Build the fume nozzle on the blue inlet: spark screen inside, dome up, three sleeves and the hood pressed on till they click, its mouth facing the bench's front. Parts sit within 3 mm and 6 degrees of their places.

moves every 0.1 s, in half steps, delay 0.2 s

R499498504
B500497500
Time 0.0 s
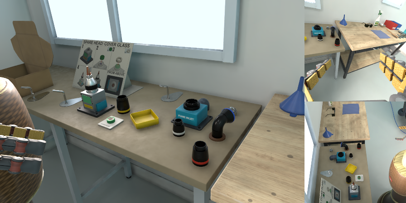C525 R448555339585545529544472415132e380422342

B498491500
B497482500
B495474500
B494467500
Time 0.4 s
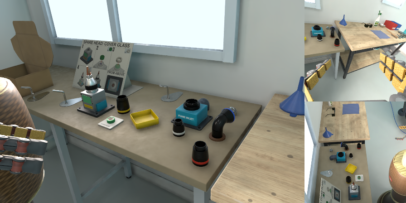C525 R449555339585545529544471415132e382423341

B493461501
B493457501
B492456500
B492458500
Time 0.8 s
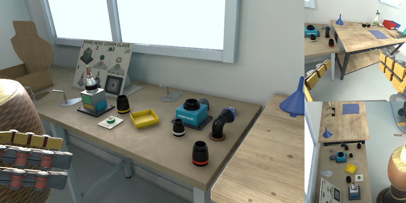C525 R462555330585545529544472415132e393423333

B493461501
B494466501
B495473500
B497481500
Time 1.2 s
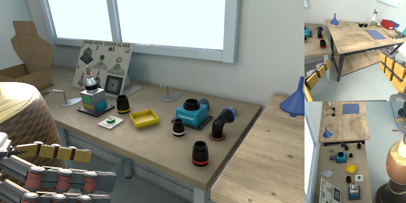C525 R477556320584545529544472415132e408422323

B498490500
hold
R497496503
hold
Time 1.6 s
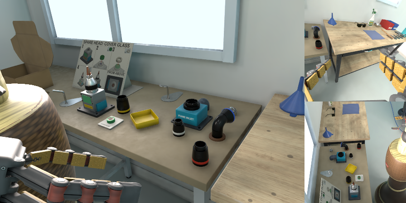C525 R482556316584545529544472415132e414422319

hold
hold
hold
hold
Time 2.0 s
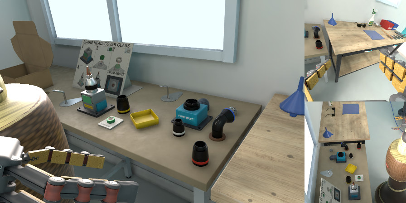C525 R482555316585545529544472415132e415422318

hold
R507502522499498504460
R520508542499496508460
R532512562500494511460
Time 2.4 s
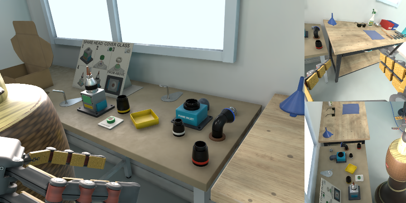C525 R482556316584545529544472415132e415422319

R538514574499494513500
R542516587496494516500
R544520596495492518460
R547520601497492518460
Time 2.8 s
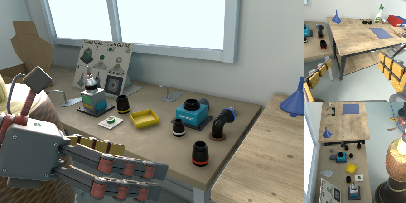C525 R489559329579552532550476417125e422421325

R549520602497492518460
R551520603495490518464
R551520601495490518500
R549520600495492518500
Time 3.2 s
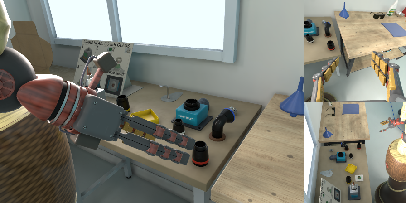C525 R500564350569564535558481421090e432419339

R549520600494492517500
R549520602494492517500
R549520600494492515500
R549518600494492515500
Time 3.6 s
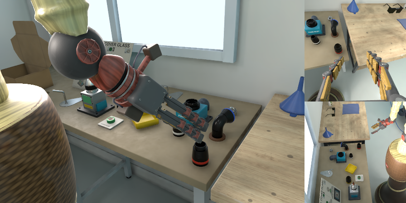C525 R511570371557574536565486425068e442418354

R548518598494492517500
R548518598492492516500
R548520598492492516500
R550520598492494514500
